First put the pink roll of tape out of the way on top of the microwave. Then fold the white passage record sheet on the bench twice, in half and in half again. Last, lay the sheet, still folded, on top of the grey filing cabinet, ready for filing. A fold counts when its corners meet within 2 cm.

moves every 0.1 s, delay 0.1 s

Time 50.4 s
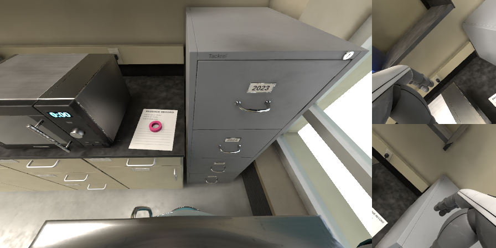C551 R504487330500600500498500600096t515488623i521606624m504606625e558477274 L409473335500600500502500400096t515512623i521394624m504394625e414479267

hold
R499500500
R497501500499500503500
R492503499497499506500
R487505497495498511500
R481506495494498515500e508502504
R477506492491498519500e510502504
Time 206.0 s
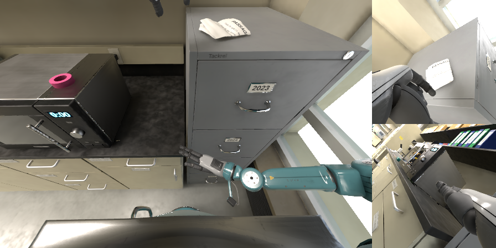C551 R511636302451582530430443543027t555605574i527643597m505650606e616578270 L494513342510599509428514432040t515491624i515415626m507457575e415504293

done
